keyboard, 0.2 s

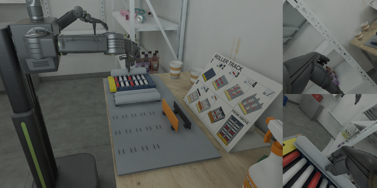R -85 469 1243, 0 100 8, -27 -7 96, 0, tips 13 35 104, 19 46 105, 5 45 106, -9 36 47, -18 35 43. L -301 261 1518, 30 95 9, -91 31 -27, 81, tips 13 10 103, 18 -89 104, 3 -90 105, -11 -90 102, -24 -88 86. Base. Camera 541, 0 46 89, 100 0 0

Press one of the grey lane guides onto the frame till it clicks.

R> f3 w1
